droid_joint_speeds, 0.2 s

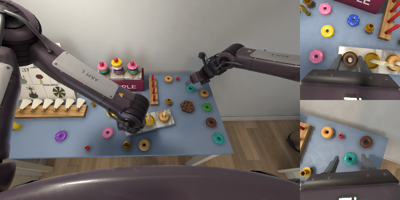R joints 95 50 -119 85 -41 -1 -75, 621 -272 65, 39 16 -91, 38 -93 0, 70. L joints 106 7 -128 123 -66 -26 35, 386 71 59, 41 9 -91, 22 -98 0, 51. Torso joints 748. Base. Head -2 56. Camera 127 -5 627, 55 -2 -83, -4 -100 0

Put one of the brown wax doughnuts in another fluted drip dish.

[0.00, 0.00, 0.00, 0.00, 0.00, 0.00, 0.00, 0.36, -0.06, -0.02, -0.04, -0.05, 0.03, -0.05, -0.02, 0.57, 0.000, 0.000, 0.000, 0.00, 0.00, 0.00]
